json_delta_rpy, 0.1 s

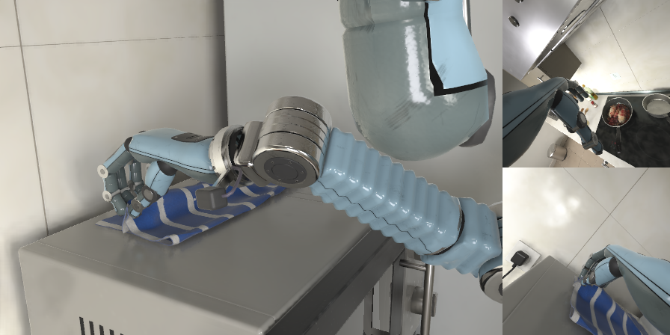R 501 -571 1308, 27 -30 -92, 61 -68 40, 0, tips 16 87 123, 24 100 127, 7 100 126, -11 97 122, -27 100 106. L 514 -19 1519, 0 0 -100, -100 0 0, 108, tips 16 -23 126, 25 -155 127, 7 -155 127, -11 -156 122, -28 -156 103. Camera 485 45 1523, -21 -94 -27, -98 22 -2

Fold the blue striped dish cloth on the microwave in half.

{"right": {"position": {"x": -2.5, "y": 5.2, "z": -2.4}, "rotation": {"roll": 1.9, "pitch": 1.3, "yaw": 0.1}}}
